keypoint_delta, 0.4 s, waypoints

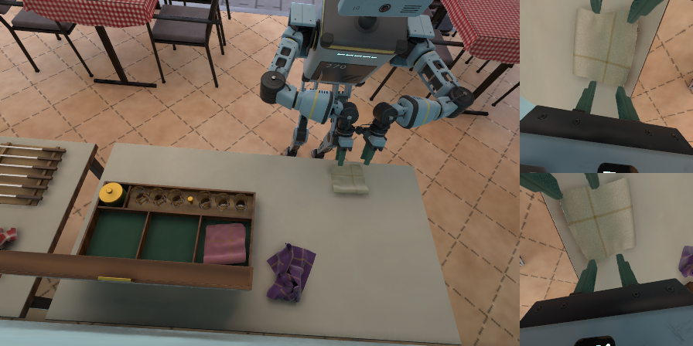R 394 946 623, 5 90 -44, -5 -44 -90, 36. L 508 946 632, -9 90 -43, 5 44 90, 36. Base. Camera 1022, 5 86 50, 100 -6 0

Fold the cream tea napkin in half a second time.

R500500494500506518499498493 L500500494500507517499500494
